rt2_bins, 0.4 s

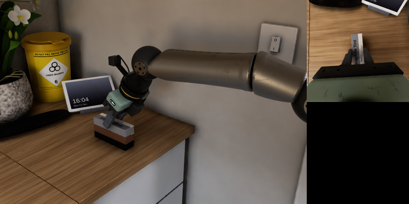R 787 88 68, 55 0 -84, 1 -100 0, 33. Camera 177 670 498, 57 -71 -41, -77 -63 1

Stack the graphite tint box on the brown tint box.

0 128 128 130 128 128 128 108
